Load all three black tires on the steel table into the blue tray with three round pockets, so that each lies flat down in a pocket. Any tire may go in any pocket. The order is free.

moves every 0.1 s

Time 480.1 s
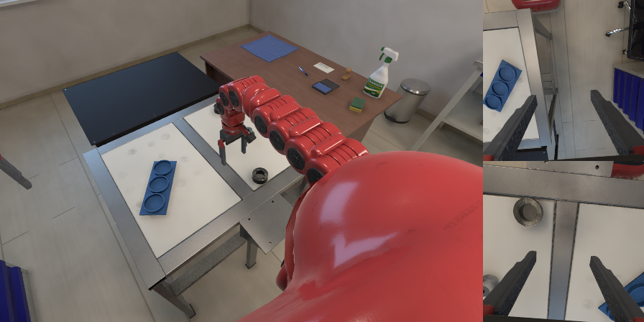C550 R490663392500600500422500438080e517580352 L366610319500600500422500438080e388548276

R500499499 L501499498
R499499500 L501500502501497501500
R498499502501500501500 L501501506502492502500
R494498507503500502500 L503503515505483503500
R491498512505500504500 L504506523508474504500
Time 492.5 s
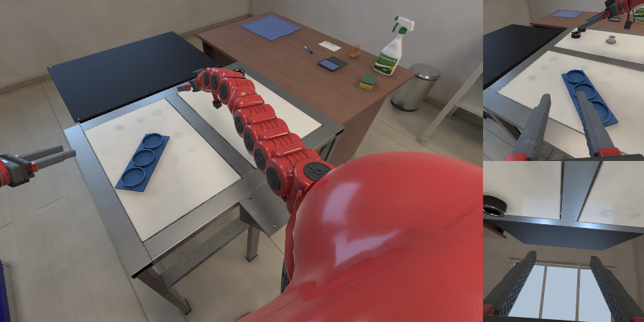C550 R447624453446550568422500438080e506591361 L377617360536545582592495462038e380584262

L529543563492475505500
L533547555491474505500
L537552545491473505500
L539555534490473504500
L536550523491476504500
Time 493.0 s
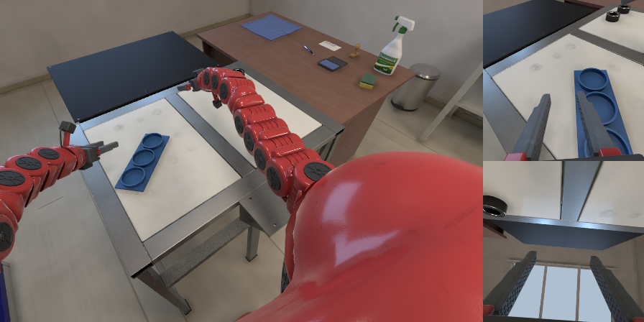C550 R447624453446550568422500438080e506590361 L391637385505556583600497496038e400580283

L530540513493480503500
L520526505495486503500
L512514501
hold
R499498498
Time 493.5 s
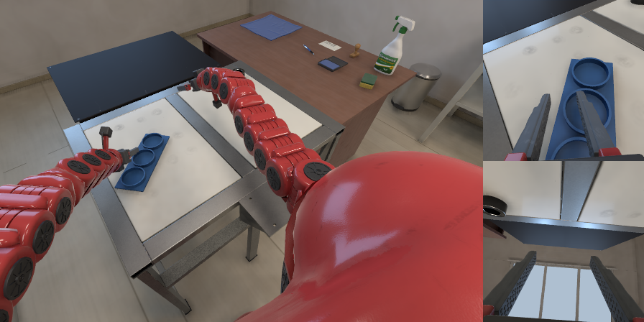C550 R447624453446550568422500438080e506590361 L400649389489561578599500514038e416578294

L499499498
L499499498
R500498498
hold
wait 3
L499505498500500500481
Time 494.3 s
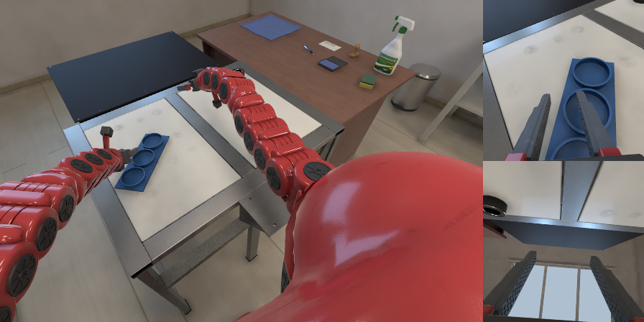C550 R447624453446550568422500438080e506590361 L399649389488562578599500515038e417578295

L499512498
L500519497
L501521498
L501519498
L500514498
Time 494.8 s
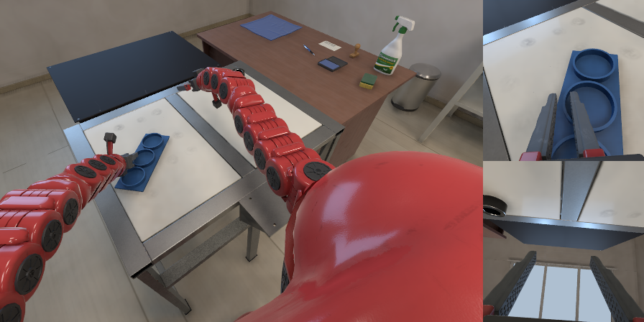C550 R447624453446550568422500438080e506590361 L399656389488562578599500515019e416583296

hold
hold
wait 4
L501498499
L502498499
hold
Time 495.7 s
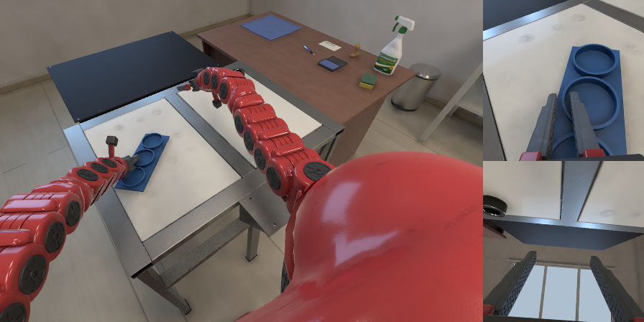C550 R447624453446550568422500438080e506590361 L399658389488562578599500515019e415585296

L501498499
hold
hold
L500498498500500500481
hold
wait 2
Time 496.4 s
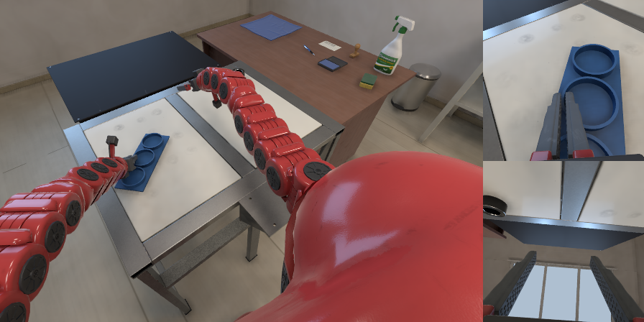C550 R447624453446550568422500438080e506590361 L400658389488562578599501515006e416585296

hold
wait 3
L500495499
L500491499
L500484499
L500479499
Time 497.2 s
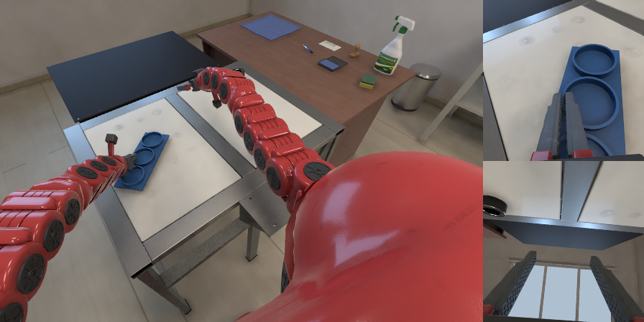C550 R447624453446550568422500438080e506590361 L400655389488562578599501515006e416583296

L500479498
L499482498
hold
L500493499
hold
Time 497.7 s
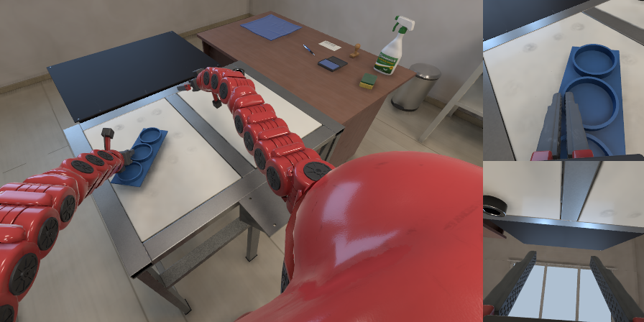C550 R447624453446550568422500438080e506590361 L400650389488562578599501515006e417578295

hold
L500497498
hold
L500494498501500499500
L500489498
L496480497501501499500
L489470494502503499500
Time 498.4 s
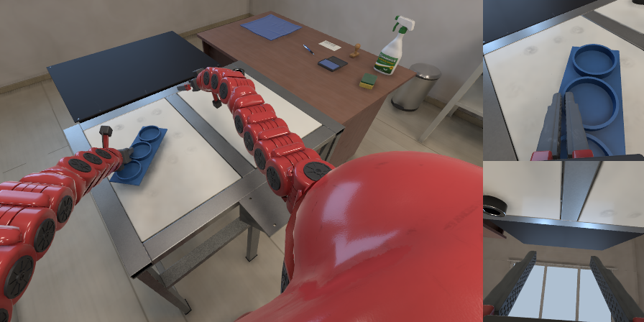C550 R447624453446550568422500438080e506590361 L399647389489562578599500514006e417577294

L479464489504507499500
R500498497 L470461482506512498500
L463459474508516498500
L460458466509518497500
L461458458510519497500
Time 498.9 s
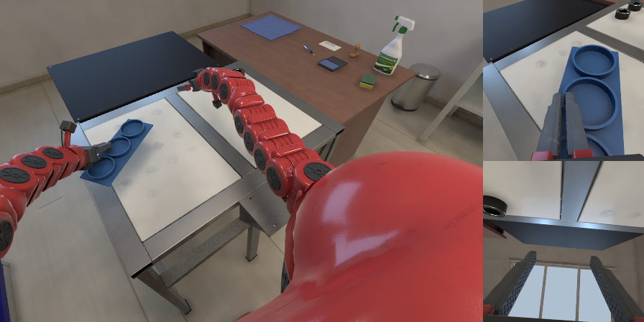C550 R447624452446550568422500438080e506591361 L388633380503556583600498498006e401575281

L464460451510519496500
L468463446510518496500
R500498498 L472464442509518496500
Re498499501 L478466439509517496500e463522449
L482468436508516495500e467520451
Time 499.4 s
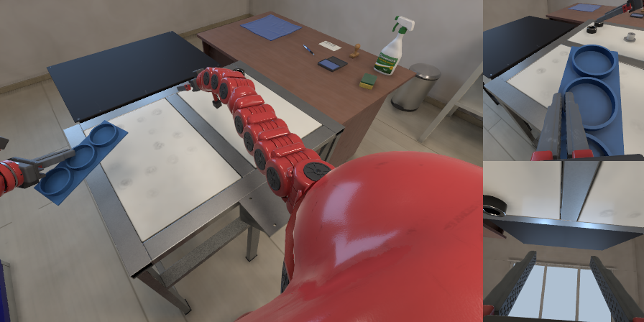C550 R447624453446550568422500438080e506591361 L377620362523548585597495476005e383581258

L487469435507515495500e473518454
L489471433506515495500e476515457
L493474433505515495500e478515461
L494475435505514495500
L497479443504512495500
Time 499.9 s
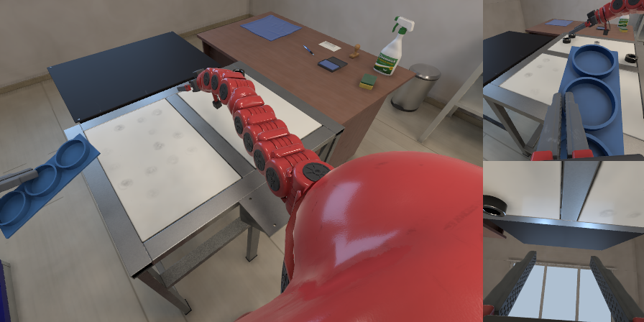C550 R447625453446550568422500438080e506591361 L372609334544538581589492456005e374587240

L499484456503509496500
L500489471502506498500
L502494484
hold
hold
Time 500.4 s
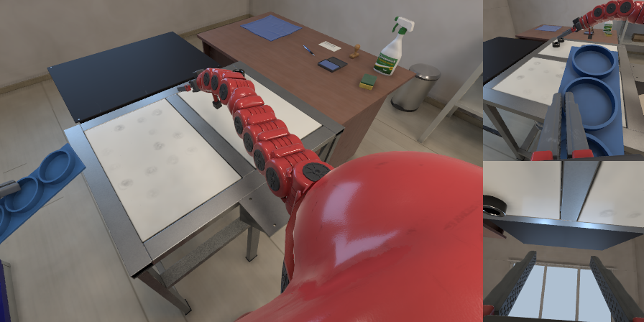C550 R447625453446550568422500438080e506591361 L372606325550536579586491450005e371589234

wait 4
L502499499
hold
hold
hold
R490495492498497503481
R478492483496494507500
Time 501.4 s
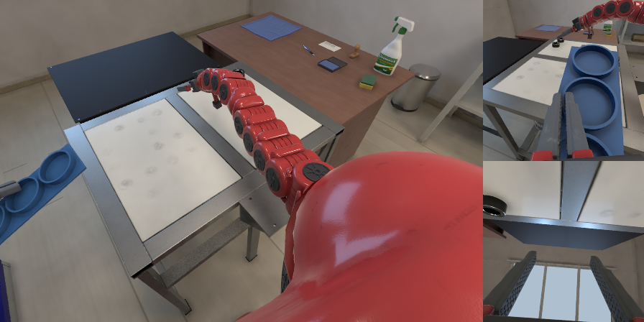C550 R446625452446550567422499437079e506591361 L372606324550536579586491450005e371590234

R462487471492491512500
R453485462489488514500
R447482454486486516500
R447481449485484516500
R450480444483484515500
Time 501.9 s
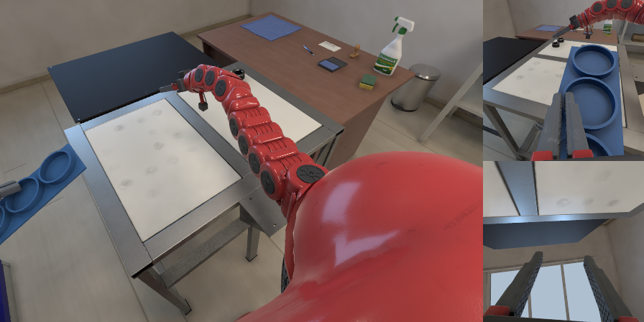C550 R429620439428547551434477429061e503592360 L372606325550536579586491450005e371590234

R453480441482483514500
R458481438480483512500
R461481435479483511500
R466481433479483510500e495490502
R471481431478482508500
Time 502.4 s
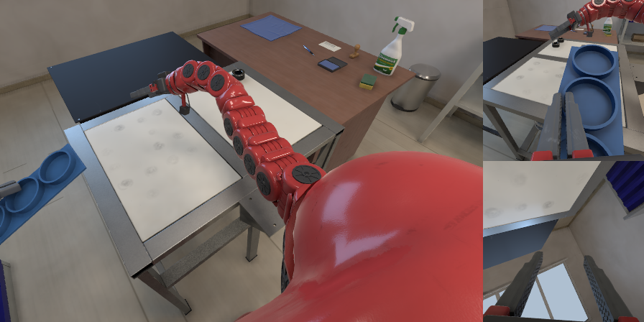C550 R412612415412543522456448427061e499590359 L372606324550536579586491450005e371590234

R477481430477482506500
R482481430477482505500
R487481429476482503500
R491481429476481501500
R496481428476481499500
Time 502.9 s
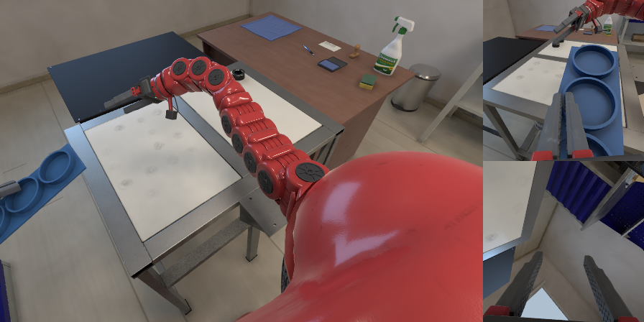C550 R405606391408539492475427437061e498587358 L372606324550536579586491450005e371590234

R502481429476480497500
R507482430476481495500e498481504
R512482431476480493500e497478505
R517481434477480492500e498477505
R520482436478480490500e496477504
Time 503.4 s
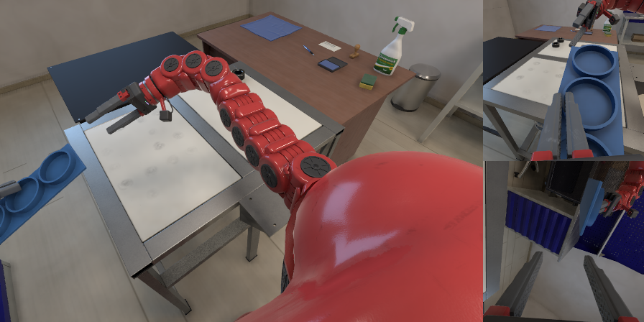C550 R405599364416535458484411458061e498581358 L372606325550536579586491450005e371589234

R517486442481483490500e494482501 Le498500501
R510491447485486491500e490486498 Le498501501
R496499455490490494500e484494493 Le499500502
R485507462
R479510469
